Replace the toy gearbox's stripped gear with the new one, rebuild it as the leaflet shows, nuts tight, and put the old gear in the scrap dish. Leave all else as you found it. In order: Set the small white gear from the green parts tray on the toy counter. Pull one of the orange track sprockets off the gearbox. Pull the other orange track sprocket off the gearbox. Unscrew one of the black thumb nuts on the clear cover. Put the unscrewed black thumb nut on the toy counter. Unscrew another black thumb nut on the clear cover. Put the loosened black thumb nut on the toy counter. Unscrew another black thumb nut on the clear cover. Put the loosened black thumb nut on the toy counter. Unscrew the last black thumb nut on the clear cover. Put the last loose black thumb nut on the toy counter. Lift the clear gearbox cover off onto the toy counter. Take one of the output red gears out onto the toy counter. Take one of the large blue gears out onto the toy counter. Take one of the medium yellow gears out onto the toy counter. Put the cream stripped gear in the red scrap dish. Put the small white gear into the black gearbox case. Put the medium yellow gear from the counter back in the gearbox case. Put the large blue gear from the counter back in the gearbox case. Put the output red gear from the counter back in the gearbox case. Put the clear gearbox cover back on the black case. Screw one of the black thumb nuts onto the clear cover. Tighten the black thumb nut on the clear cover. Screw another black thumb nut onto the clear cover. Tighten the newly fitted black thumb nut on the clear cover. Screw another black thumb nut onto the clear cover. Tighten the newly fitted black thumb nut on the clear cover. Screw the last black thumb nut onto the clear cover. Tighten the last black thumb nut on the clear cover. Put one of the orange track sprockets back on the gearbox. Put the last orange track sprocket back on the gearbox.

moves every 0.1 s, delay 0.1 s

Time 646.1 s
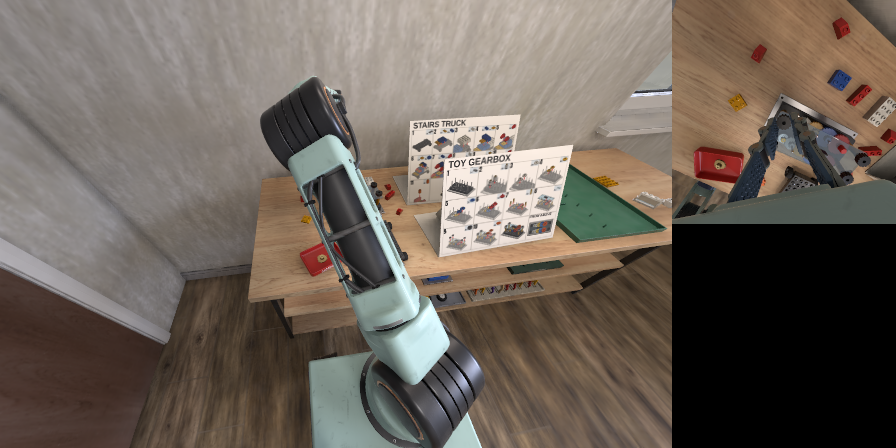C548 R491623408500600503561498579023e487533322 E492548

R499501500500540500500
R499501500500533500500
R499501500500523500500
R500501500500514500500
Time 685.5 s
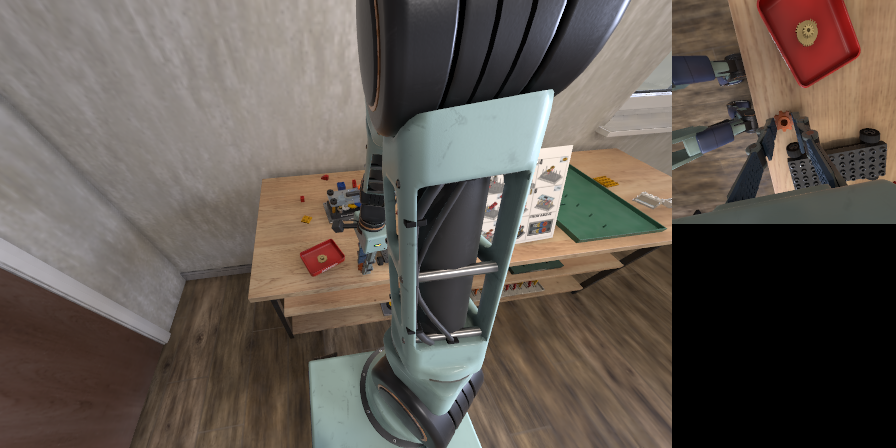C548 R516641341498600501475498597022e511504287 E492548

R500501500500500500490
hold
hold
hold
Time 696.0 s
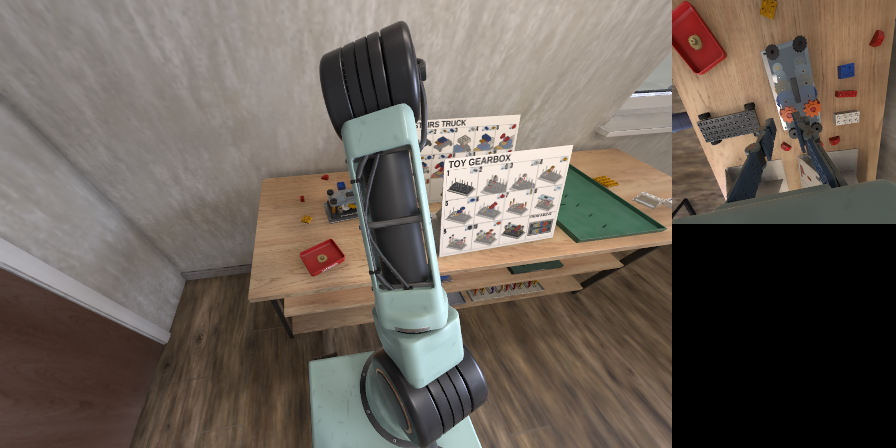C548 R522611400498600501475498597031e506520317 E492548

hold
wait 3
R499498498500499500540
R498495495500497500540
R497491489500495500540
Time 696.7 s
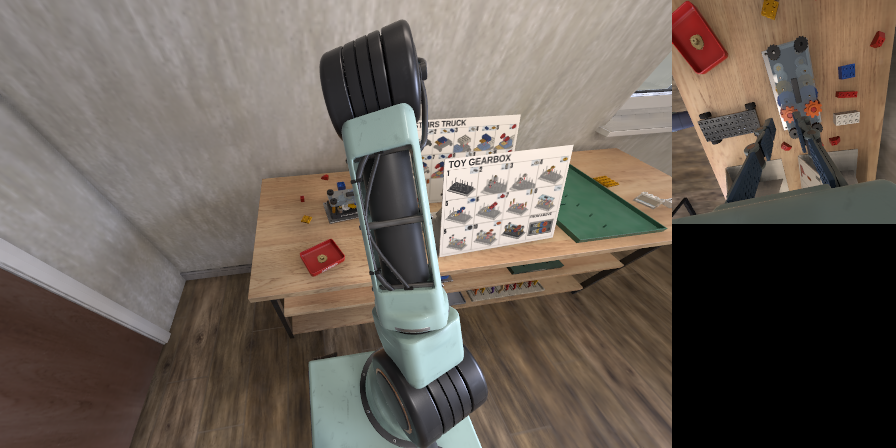C548 R522610399498600501473498596039e506519316 E492548

R495488483500493500540e498489483
R494485478500490500540
R492484473500487500540
R491485469500486500540
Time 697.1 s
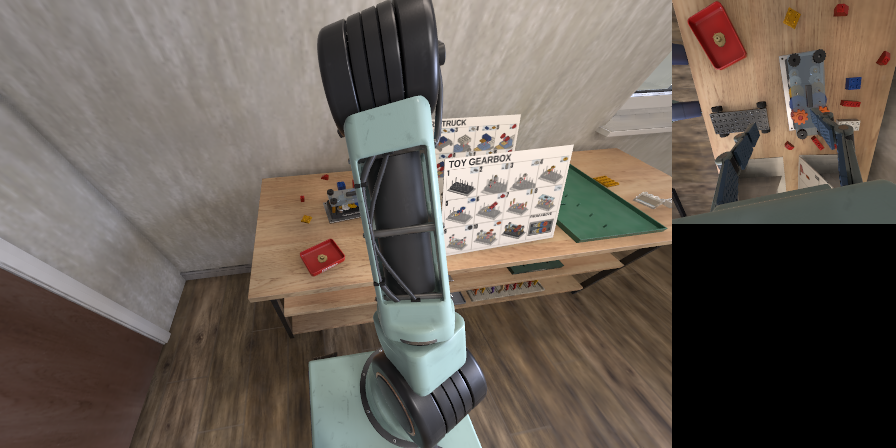C548 R519604391498600502461498592097e506514309 E492548

R490487467499486500534
R491489467499486500500
R493491468499485500500
R494493469499485500500
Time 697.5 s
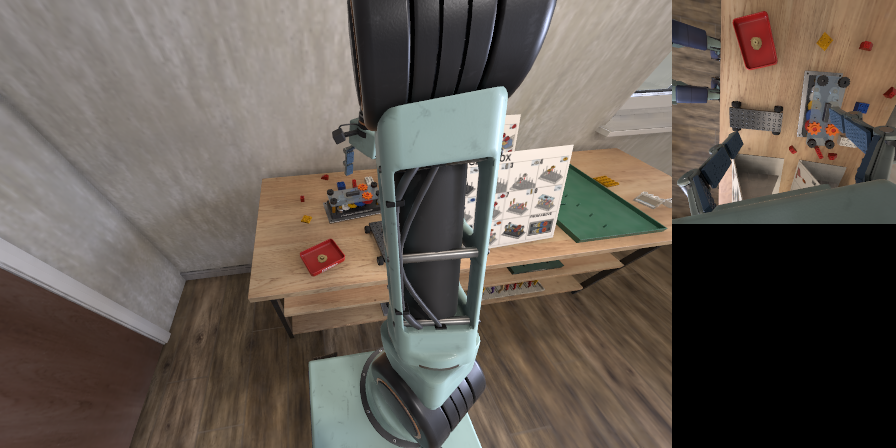C548 R515599376497600501441497581138e510506294 E492548

R494495472499487500500
R495497476499490500500
R497499481499492500500
R498500487499494500500
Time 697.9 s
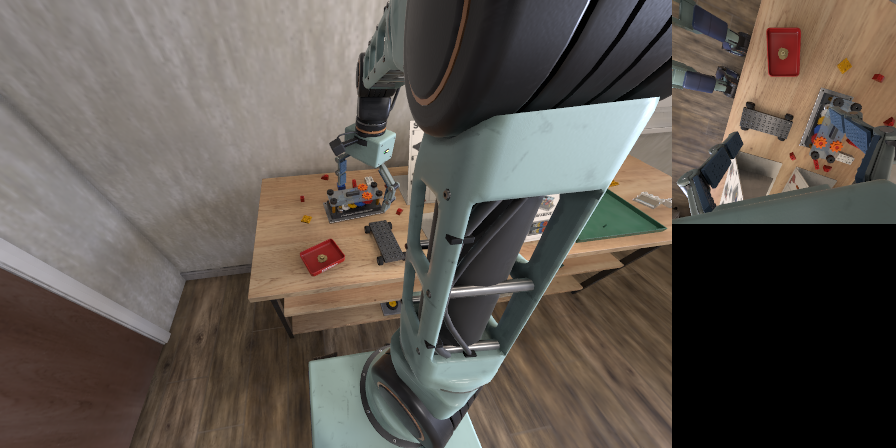C548 R513597364497600501427497569138e516501282 E492548

R498499492499497500500
R499499496
hold
hold
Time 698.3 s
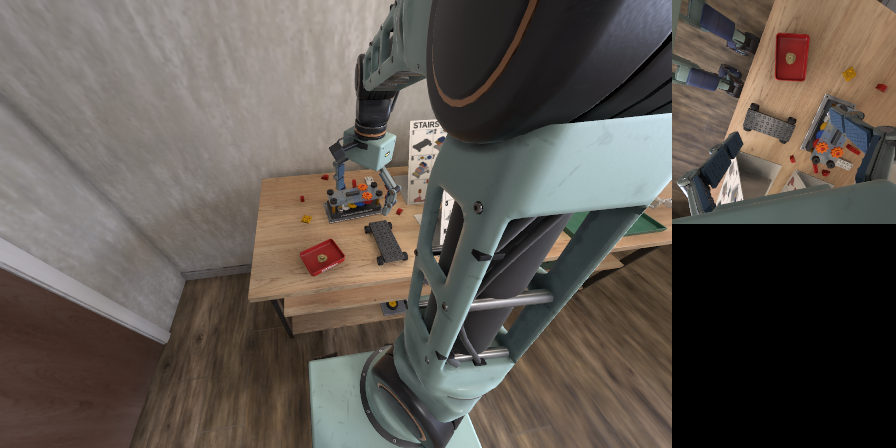C548 R512597361497600500424498565138e519500278 E492548

hold
R500500500500499500500
hold
hold
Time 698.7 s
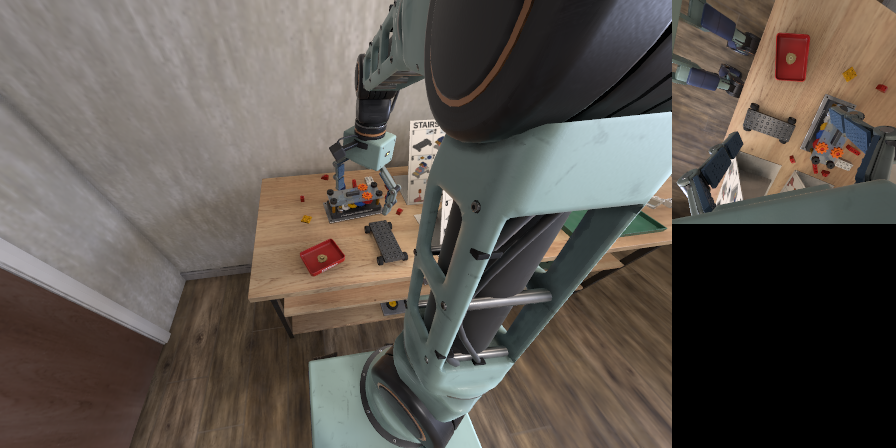C548 R512597361497600500424498565138e518501279 E492548

hold
hold
hold
hold
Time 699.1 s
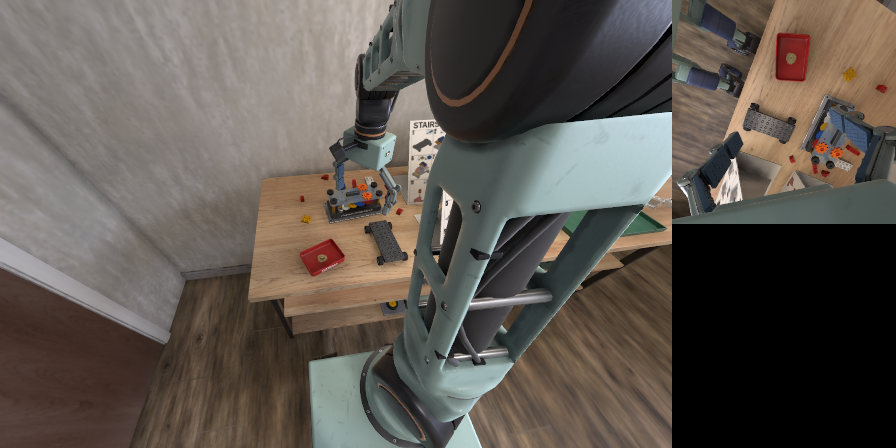C548 R512597361497600500424498565138e518501279 E492548

hold
hold
hold
hold
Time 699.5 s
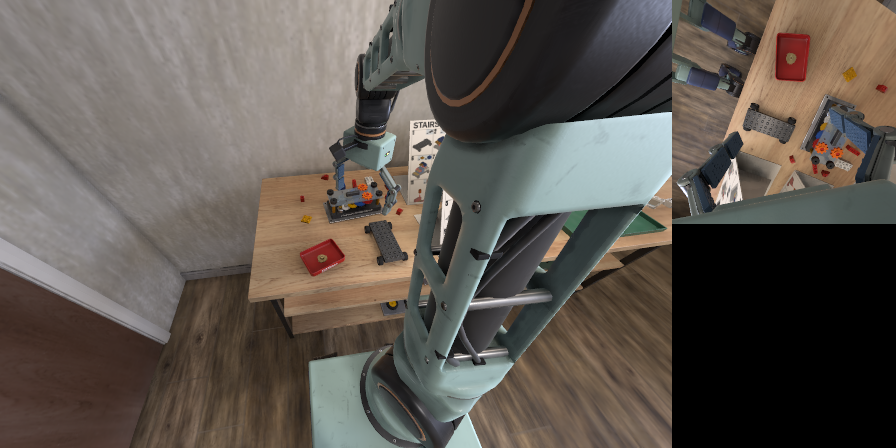C548 R512597361497600500424498565138e518501279 E492548

done
